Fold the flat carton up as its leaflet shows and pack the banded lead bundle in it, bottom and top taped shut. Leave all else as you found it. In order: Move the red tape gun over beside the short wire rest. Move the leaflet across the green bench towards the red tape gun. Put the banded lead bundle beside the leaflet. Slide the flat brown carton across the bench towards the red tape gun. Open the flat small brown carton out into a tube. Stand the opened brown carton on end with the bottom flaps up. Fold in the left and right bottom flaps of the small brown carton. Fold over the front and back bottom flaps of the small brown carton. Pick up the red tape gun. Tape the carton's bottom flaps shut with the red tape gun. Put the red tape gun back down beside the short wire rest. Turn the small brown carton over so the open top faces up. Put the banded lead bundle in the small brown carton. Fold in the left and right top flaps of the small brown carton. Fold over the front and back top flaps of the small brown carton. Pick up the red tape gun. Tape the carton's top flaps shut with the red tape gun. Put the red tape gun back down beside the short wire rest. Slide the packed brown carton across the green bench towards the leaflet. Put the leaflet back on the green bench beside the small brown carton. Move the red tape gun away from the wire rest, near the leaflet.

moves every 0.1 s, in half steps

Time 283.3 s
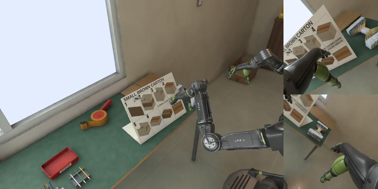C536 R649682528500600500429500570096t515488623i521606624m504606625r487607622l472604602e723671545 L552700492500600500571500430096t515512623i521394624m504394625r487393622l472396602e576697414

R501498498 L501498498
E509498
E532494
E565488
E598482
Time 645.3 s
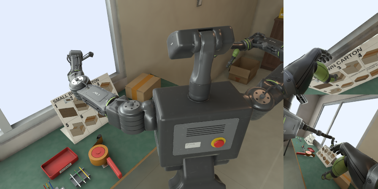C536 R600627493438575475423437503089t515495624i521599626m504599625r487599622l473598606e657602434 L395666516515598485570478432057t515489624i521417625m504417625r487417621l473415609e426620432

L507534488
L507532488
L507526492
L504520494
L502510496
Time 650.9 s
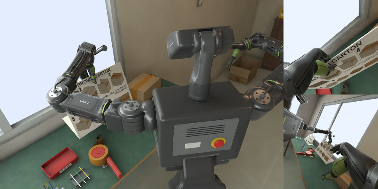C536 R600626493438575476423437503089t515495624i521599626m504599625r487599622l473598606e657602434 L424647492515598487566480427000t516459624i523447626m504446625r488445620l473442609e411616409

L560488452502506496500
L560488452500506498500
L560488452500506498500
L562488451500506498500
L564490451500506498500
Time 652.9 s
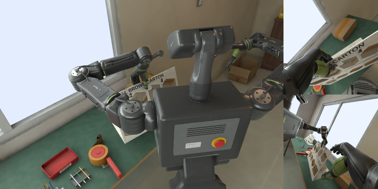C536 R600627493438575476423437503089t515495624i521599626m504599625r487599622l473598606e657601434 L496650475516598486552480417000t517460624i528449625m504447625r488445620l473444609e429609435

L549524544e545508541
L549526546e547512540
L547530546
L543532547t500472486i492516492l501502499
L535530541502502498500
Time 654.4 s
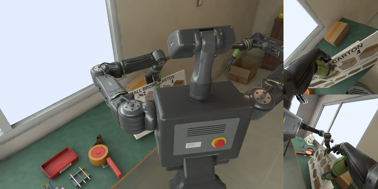C536 R600627493438574475423437503089t515495624i521599626m504599625r487599622l473598606e657602434 L513662494517598487551480416000t515460624i523448626m504447625r488446620l472445609e447614448

Lt505474488i496518492m500506497r501502499
hold
L498498498500498500500
L498504498500494500500
L496512500500490502500
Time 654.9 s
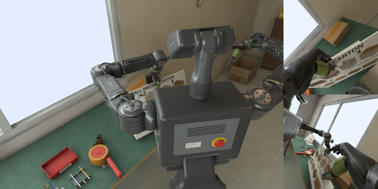C536 R600627493438575475423437503089t515495624i521599626m504599625r487599622l473598606e657602434 L513662494517598487552480417000t515460624i524448626m504447625r488446620l472445609e447615448

L496518502500486502500i495519491
L498518502500486500500
L498516502500486500500
L498514500500488500500
L498508498500492500500
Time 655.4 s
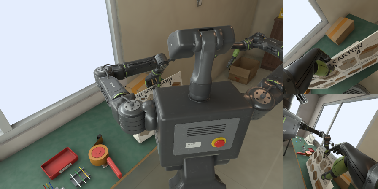C536 R600627493438575475423437503089t515495624i521599626m504599625r487599622l473598606e657602434 L513668495518598489563480425000t515460624i522448626m504447625r488446620l472445609e450618450

hold
hold
L498498498
L498502498
L498506496
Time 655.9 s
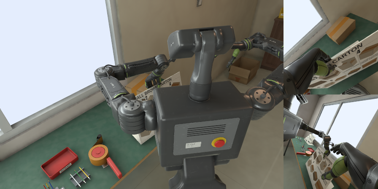C536 R600627493438575475423437503089t515495624i521599626m504599625r487599622l473598606e657602434 L513669495518598489564480425000t515460624i522448626m504447625r488446620l472445609e450618450

L498506496
L498496498t506474488i497519491
hold
hold
hold
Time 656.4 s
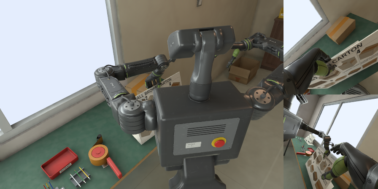C536 R600627493438575475423437503089t515495624i521599626m504599625r487599622l473598606e657602434 L513669495518598489563480425000t515460624i522448626m504447625r488446620l472445609e450618450

L498496496
hold
L498498496
L496502496
L494506500
L487508507
L483510515
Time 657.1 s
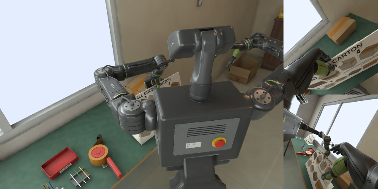C536 R600627493438575476423437503089t515495624i521599626m504599625r487599622l473598606e657602434 L512670496518598489564480425000t516460624i522448626m504447625r488446620l472445609e449619450

L481512519
L479512518
L479514518
L481514519
L483514517
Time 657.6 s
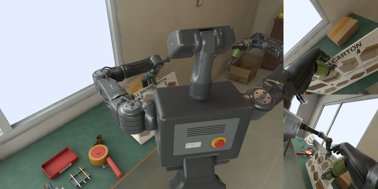C536 R600627493438575475423437503089t515495624i521599626m504599625r487599622l473598606e657602434 L507673503518598489563480425000t515459624i522448626m504447625r488446620l472445609e448620449

L483514515
L485514513
L489512511
L493510508
L496506504l502502499
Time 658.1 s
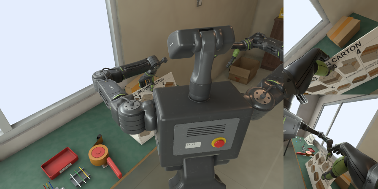C536 R600627493438575475423437503089t515495624i521599626m504599625r487599622l473598606e657602434 L503676506518598489563480425000t515460624i522447626m504447625r488446620l472444609e447622448

L498504500
hold
hold
L498496498500500500500
hold
hold
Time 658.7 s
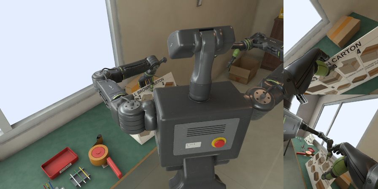C536 R600627493438574475423437503089t515495624i521599626m504599625r487599622l473598606e657602434 L503676507519598488563479425000t516460624i522447626m504447625r488446620l473444609e447622448

Lm501505497r500503499l500501500
L498496498500500500500
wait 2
Lt506475488r500504498l501502499
hold
L498498498t503487495i498510496m500503499r500502499l501501500
Lt499500500i500500501m500500501r501500500l500500501
Lt500502500i500498500m500498500r500497500l500497500
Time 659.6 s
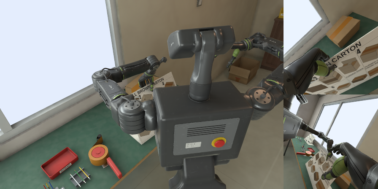C536 R600627493438575475423437503089t515495624i521599626m504599625r487599622l473598606e657602434 L503676507519597488563478425000t515460624i521447626m505446625r488446620l473443609e447622448

Lt500504500i501496500m500496500r500496500l499495500
Lt500510500i500489499m500492500r500489501l500491500
L498498496t500523500i501476498m500477500r500478501l498482500
Lt500524500i499473498m500481500r500480502l500482501
Li499482500r500488501l500487500
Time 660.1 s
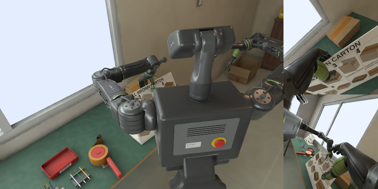C536 R600627493438575475423437503089t515495624i521599626m504599625r487599622l473598606e657602434 L503676506519598488563479425040t515481624i522424625m505427626r488425622l471425610e447622448

Li499494501m499492500r500493500l501491499
Li500500501l501494499
hold
hold
Lm500499500r500499500
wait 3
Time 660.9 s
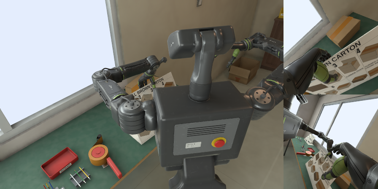C536 R600627493438575475423437503089t515495624i521599626m504599625r487599622l473598606e657602434 L503676506519598488563479425056t515489624i521418626m504418626r488418622l473415609e447622448

L494476504502500502500
L485438513
L469414512502502500500
L450414500502510496500
L431434483502520494500
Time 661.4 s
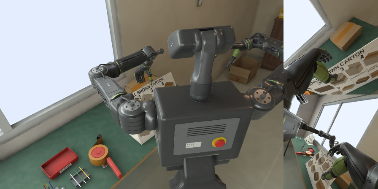C536 R601627493438574475423437503089t515495624i521599626m504599625r487599622l473598606e657602434 L497661509518598489561480423056t515489624i521418626m504418626r488418622l473415609e443615446

L412464465503528492500e414492437
L401484454503534490500e404502419
L399492454503536490500e411508409
L401496454503536490500
L403498453503536490500
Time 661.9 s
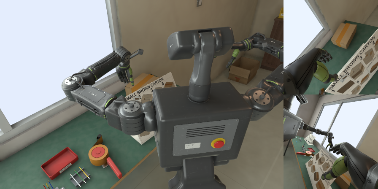C536 R600627493438575475423437503089t515495624i521599626m504599625r487599622l473598606e657603434 L472656498522596485533478408056t515489624i521418626m504418626r488418622l473415609e419616424

L409496453505536488500
L413508451505536490500
L419516452503536490500
L427526454503536490500e475504428
L437536455503536490500
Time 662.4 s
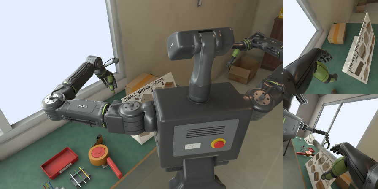C536 R600627493438575475423437503089t515495624i521599626m504599625r487599622l473598606e657602434 L450659485526595481498481402056t515489624i521418626m504418626r488418622l473415609e408619400

L443544456505536490500
L451552454505536490500
L455556453505536490500
L458560451503536490500
L459562453503536490500
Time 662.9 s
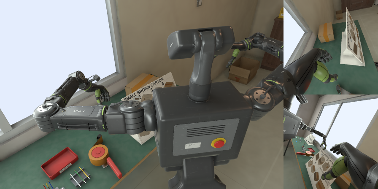C536 R600627493438575475423437503089t515495624i521599626m504599625r487599622l473598606e657602434 L436673472528593475464486408056t515489624i521418626m504418626r488418622l473415609e406621388

L464564449505538490500
L468564441505538490500
L477564426505536490500
L488558415503532492500
L499552408502528494500
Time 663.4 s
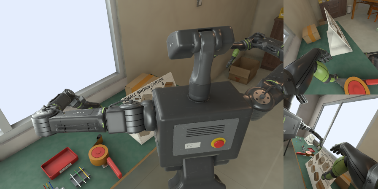C536 R600627493438575475423437503089t515495624i521599626m504599625r487599622l473598606e656602434 L429691454527591470435494424056t515489624i521418626m504418626r488418622l473415609e405622382

L509542404502526494500
L515538403502522494500
L523536401502518494500
L531536402502514496500
L540534401500512496500
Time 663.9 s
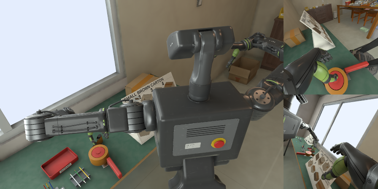C536 R600627493438575475423437503089t515495624i521599626m504599625r487599622l473598606e656602434 L434702429525591467422499438056t515489624i521418626m504418626r488418622l473415609e406617371

L551526404500508498500
L561520410e507476462
L558512424e507478464
L547508437
L531506458500500498500
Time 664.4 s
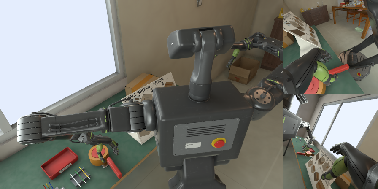C536 R600626493438575476423437503089t515495624i521599626m504599625r487599622l473598606e656601434 L448707407524591466420500440056t515489624i521418626m504418626r488418622l473415609e407610362

L513504481
hold
hold
L500498498
hold
hold
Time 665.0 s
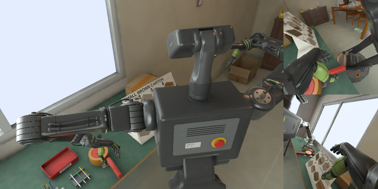C536 R600627493438575475423437503089t515495624i521599626m504599625r487599622l473598606e656601434 L450708404525591466420500440056t515489624i521418626m504418626r488418622l473415609e408609361

L504498498
hold
hold
hold
L506538494500502500500
L511576491
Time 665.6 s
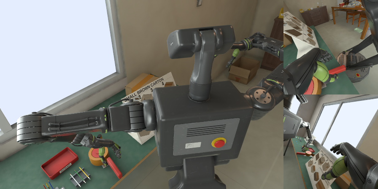C536 R600627493438575476423437503089t515495624i521599626m504599625r487599622l473598606e656601434 L451711404525591466419500441056t515489624i521418626m504418626r488418622l473415609e407611363

L506574494
L500550498
L500534498
L502524498
L500512498
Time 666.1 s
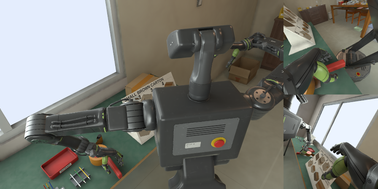C536 R600627493438575475423437503089t515495624i521599626m504599625r487599622l473598606e656601434 L452725404525590466419500441056t515489624i521418626m504418626r488418622l473415609e406619372

L500502498
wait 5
L500498500
hold
hold
hold
Lt500494501i500504500m500505500r500505500l500505500
hold
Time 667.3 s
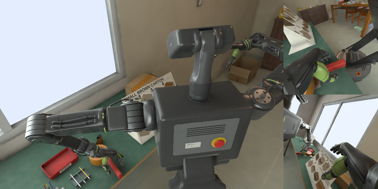C536 R600627493438575475423437503089t515495624i521599626m504599625r487599622l473598606e656601434 L452726404525591466419500441054t515488624i521418626m504419626r488418622l473417609e406620372

Lt500495500i500505500m500505500r500505500l500505500
Lt500496500i500505500m500506500r500505500l500505500
Lt500496500i500506500m500506500r500505500l500505500
Lt500496500i500506500m500506500r500505500l500505500
Lt500495500i500506500m500506500r500505500l500505500
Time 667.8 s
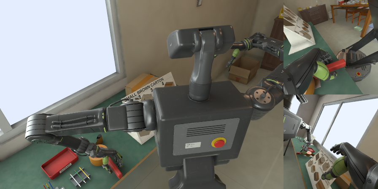C536 R600627493438575475423437503089t515495624i521599626m504599625r487599622l473598606e656601434 L452726404525591466419500441037t516480625i521427626m504429626r488427622l473425609e406620372

Lt499495500i500506500m500506500r500505500l500505500
Lt499495500i500507500m500506500r500505500l500505500
Lt500494500i500507500m500506500r500505500l500505500
Lt500494500i500507500m500506500r500505500l500505500
Lt500494500i500507500m500506500r500505500l500505500
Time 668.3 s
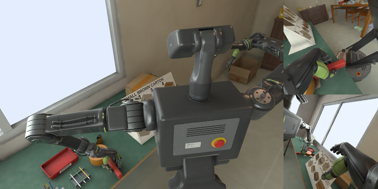C536 R600627493438575475423437503089t515495624i521599626m504599625r487599622l473598606e656601434 L452726404525591466419500441021t515472625i521437626m504437626r488435622l473433609e406620372

Lt500499499m500501499r500505500l500505500
Lt501488496i500506497m500503498r500508500l500508500
Lt502476492i499511495m501506497
Lt503468488i499514494m501508497r500504498
Lr500506498
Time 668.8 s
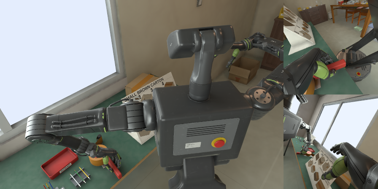C536 R600627493438575475423437503089t515495624i521599626m504599625r487599622l473598606e656601434 L452726404525591466419500441017t515471624i521440625m504439625r488440622l472440610e406620373

Lt503469488i499514495l501503499
Lr500505498
Li499515494r501506498
L494498504500502500500
L479498512500504500500
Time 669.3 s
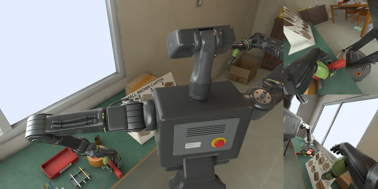C536 R600627493438575475423437503089t515495624i521599626m504599625r487599622l473598606e656601434 L451726404525591466418500442016t516471624i520439625m504440625r487441622l472442609e406620373

L468498522500506502500
L466496526500506502500
L463496533500506500500
L457498545500506500500
L452498555500504500500
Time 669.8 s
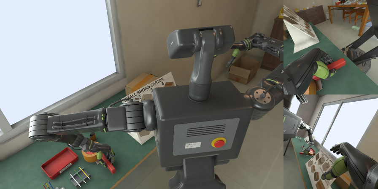C536 R600627493438575475423437503089t515495624i521599626m504599625r487599622l473598606e656601434 L441726413523591464415500447016t517471625i520439625m505440625r488442622l473443609e405623377

L453498559
L461498561500498502500t500470488
L467498568500492502500
L474498576500484502500
L480498581500478500500
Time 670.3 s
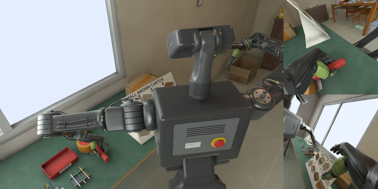C536 R600627493438575475423437503089t515495624i521599626m504599625r487599622l473598606e656601434 L431726429524591465417500444016t517471624i520439625m505440625r488442622l473443609e407629387

L487498563500482500500
L496498528
L500498504
hold
Lt499470488m500506498
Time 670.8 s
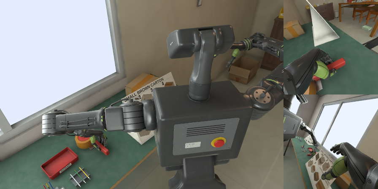C536 R600627493438575476423437503089t515495624i521599626m504599625r487599622l473598606e657601434 L429726439527591468423500436016t517471624i520439625m505440625r488442622l473443609e408632390

hold
hold
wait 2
L500498526500488500500
L500500556500476500500
L501498564500472502500
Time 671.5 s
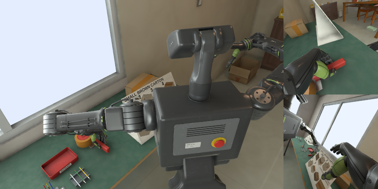C536 R600626493438575476423437503089t515495624i521599626m504599625r487599622l473598606e656601434 L429726445530590470429500429016t516471624i520439625m504440625r488442622l473443609e408633392

L504498558500472502500t498470488
L506498559500470500500e506518506
L506498557500468500500e504522500
L504498556500466500500e506520500
L506498559502464502500e506516504
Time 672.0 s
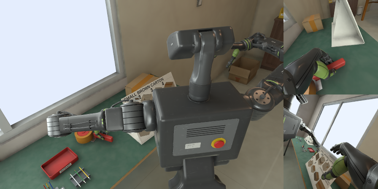C536 R600627493438575475423437503089t515495624i521599626m504599625r487599622l473598606e657602434 L430726460537590478450500414016t516471624i520439625m504440625r488442622l473443609e409638394

L503498560502462502500
L501498560500462500500
L500500558500462500500
L498500554500462500500
L496500552500462500500
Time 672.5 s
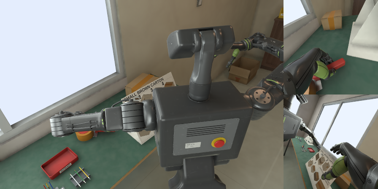C536 R600627493438575475423437503089t515495624i521599626m504599625r487599622l473598606e656602434 L430726479542590494487500401016t516471624i520439625m504440625r488442622l473443609e411640397

L496502554500464502500t498470488i500515495r501505498
L496502552500464502500
L496502552500464500500
L494500552500464500500
L492498550500464502500
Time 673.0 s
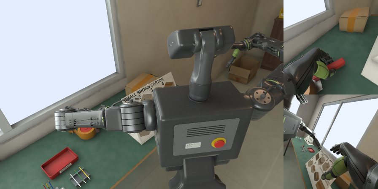C536 R600627493438575476423437503089t515495624i521599626m504599625r487599622l473598606e656602434 L429726494542590509522499402016t516471624i521439625m504440625r488442621l473443609e413639405

L491500545500466502500
L489500543500468500500
L490498527500478500500
L493498508500492502500
hold
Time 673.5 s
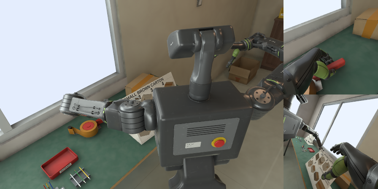C536 R600627493438575475423437503089t515495624i521599626m504599625r487599622l473598606e657602434 L426726504538591518544500410016t516471624i521439626m504440625r488442622l473443609e417631418

hold
L498500524500494494500
L498500552499486490500
L497500562499484488500t497470488m500505498
L497500562501484488500
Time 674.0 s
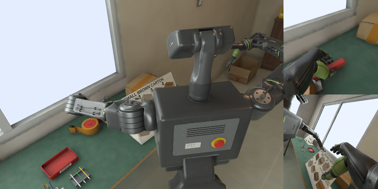C536 R600626493438575476423437503089t515495624i521599626m504599625r487599622l473598606e657601434 L425726511541589521549497413016t516471624i521439626m504440625r488442621l473443609e421636422

L496502556501480492500
L498502550500478496500
L498500548500478500500
L497502546500478500500
L495500546500476500500
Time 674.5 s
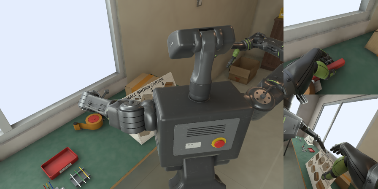C536 R600627493438575476423437503089t515495624i521599626m504599625r487599622l473598606e657601434 L424726526541587529565495424016t515471625i521439625m504440625r488442621l473443609e433639434

L495502540500474500500
L493500538500474500500e558526532
L493500534500476500500e557540520
L495502516500486500500
hold
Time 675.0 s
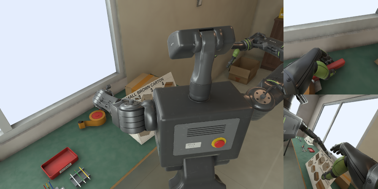C536 R600627493438575475423437503089t515495624i521599626m504599625r487599622l473598606e657602434 L421726537533587538580495441016t515471625i521439625m504440625r488442621l473443609e446645442

hold
L500500494500500500500t497470488m500504499r500504498
hold
hold
L500498496500500500500
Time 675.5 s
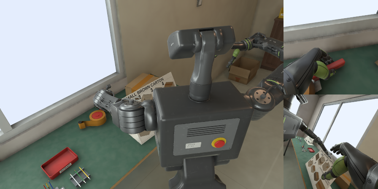C536 R600627493438575476423437503089t515495624i521599626m504599625r487599622l473598606e657602434 L421726537532587538581495441017t515471625i521439626m504440625r488442621l473443609e446645442

hold
L500498496
hold
L500498496500500500500
hold
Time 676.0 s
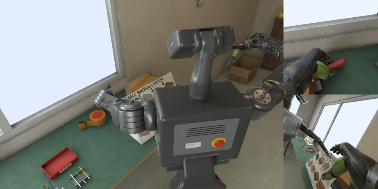C536 R600627493438575475423437503089t515495624i521599626m504599625r487599622l473598606e657602434 L421726538532587538581495442017t515471624i521439626m504440625r488442621l473443609e447645442

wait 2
Lt498471489i500514495r500503499
Lt498486496i500507498m500502500r500502499
Lt500501500i499500500m500499500r500499500
Lt500502500i499497500m500498500r500498500l500497500
Lt500504500i500495500m500495500r500496500l500495500
Lt500509499i500488499m500492499r500487500l498485501
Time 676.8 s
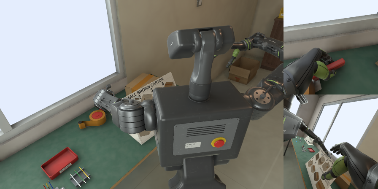C536 R600627493438575475423437503089t515495624i521599626m504599625r487599622l473598606e657602434 L421726538532587538581495442024t515475625i521435626m504436625r488438621l473439609e446645442

Lt500520499i500480500m500478500r500481501l500479502
Lt500528499i500472500m500473500r500473502l499471499
Lt500528500i500470500m500468501r500466501l499472495
Lt501517500m500476500l500477492
Lt500511499r500484498l501488495
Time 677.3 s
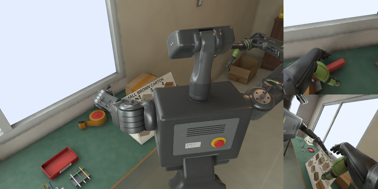C536 R600627493438575476423437503089t515495624i521599626m504599625r487599622l473598606e657602434 L421726538532587538581495442096t515509624i521397625m503397626r487397623l471399604e446645442

Li500496499m500494499l501494496
hold
Ll500498499
Ll500501501
hold
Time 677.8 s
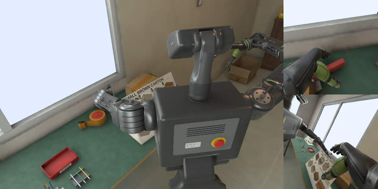C536 R600627493438575475423437503089t515495624i521599626m504599625r487599622l473598606e657602434 L421726538532587538581495442096t515512623i521394624m503394625r487393622l472396602e446645442

Ll500499500
L502486494
L503470490500502500500l500499499
L503462486
L503462482
